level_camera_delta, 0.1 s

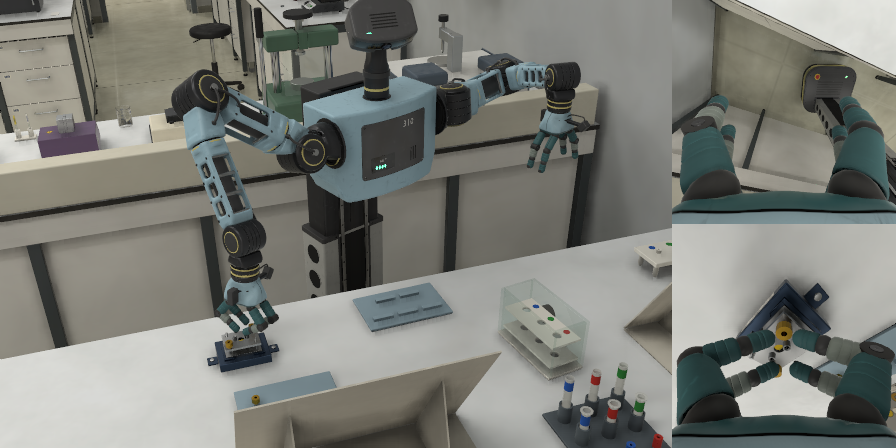R -228 936 1238, -7 99 -12, 87 0 -50, 14, tips 19 -15 109, 19 15 109, -19 13 108, -19 -13 108. L 535 777 1733, 0 100 0, -81 0 -59, 112, tips 19 66 131, 19 -66 131, -19 -66 131, -19 66 131. Base. Camera 988, -2 48 88, 100 4 0

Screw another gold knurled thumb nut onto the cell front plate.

R500500499500496500501t500499500i500500500m500501501r500498501 L500500500 B500500500
